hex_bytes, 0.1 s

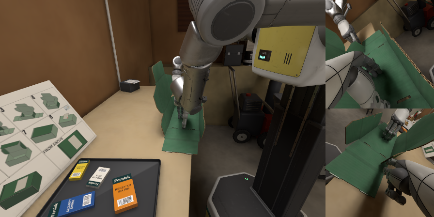R 88 397 1009, 2 100 7, -24 8 -97, 0, tips 31 105 101, 29 152 108, 6 37 82, -11 34 77. L 91 395 674, -1 100 1, -11 1 -99, 68, tips 12 -8 134, 24 -92 135, 7 -92 135, -11 -93 132. Camera 1263, -2 43 90, 100 4 0

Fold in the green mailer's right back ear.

83D8137F680280282CFFF8008008008017E9814800800800800800800800800800800800800607800800800800800800800800800800800800
